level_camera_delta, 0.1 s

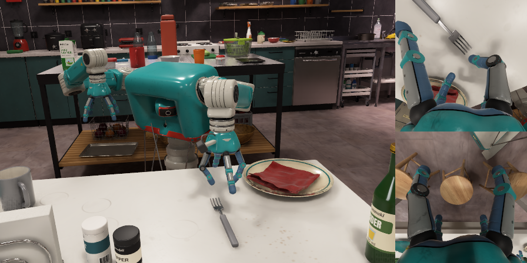R -375 324 1242, 0 100 0, 78 0 -62, 126, tips 0 -73 123, 72 0 123, 0 72 123, -72 0 123. L 52 373 757, 0 100 -9, -99 -1 -16, 40, tips 0 27 122, 93 0 111, 0 -26 122, -93 0 112. Camera 426, -1 31 95, 100 3 0

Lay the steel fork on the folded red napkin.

R500500500 L486508489498500500466t500491496i501500499m500513494r498500498
